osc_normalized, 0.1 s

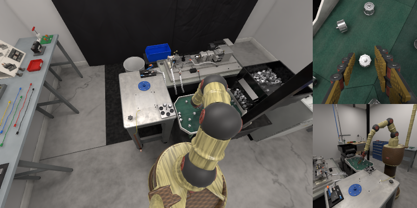R 513 -431 -14, 24 -50 -84, -90 -43 0, 40. Base. Camera 44 164 1035, 50 -17 -85, -32 -95 0

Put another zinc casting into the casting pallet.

[0.000, -0.001, -0.010, 0.000, 0.000, 0.000, 0.39, 0.000, 0.000, 0.000]
